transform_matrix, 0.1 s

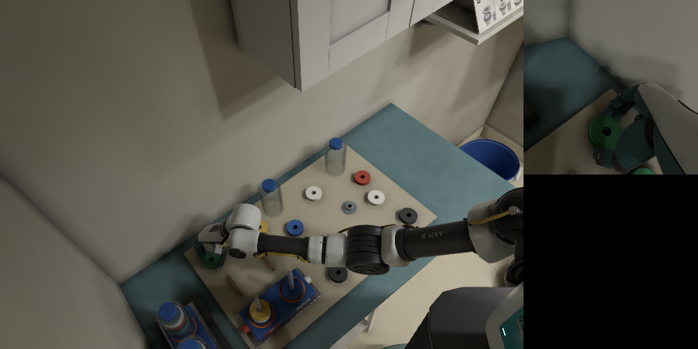R 669 -330 896, 14 28 -95, 89 -45 0, 45, tips 15 15 124, 23 75 125, 6 75 125, -10 40 65, -21 39 59. Base. Camera 372 165 1965, 12 -59 -80, -99 -5 -12
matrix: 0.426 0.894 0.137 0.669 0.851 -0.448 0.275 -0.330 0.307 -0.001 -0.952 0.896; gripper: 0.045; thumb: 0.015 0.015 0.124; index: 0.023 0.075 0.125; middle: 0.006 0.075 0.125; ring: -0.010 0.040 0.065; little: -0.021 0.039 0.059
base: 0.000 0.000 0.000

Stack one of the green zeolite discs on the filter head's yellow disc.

matrix: 0.381 0.916 0.121 0.655 0.872 -0.400 0.283 -0.329 0.308 -0.002 -0.951 0.937; gripper: 0.029; thumb: 0.016 0.031 0.122; index: 0.023 0.067 0.124; middle: 0.006 0.068 0.123; ring: -0.010 0.040 0.062; little: -0.020 0.040 0.056
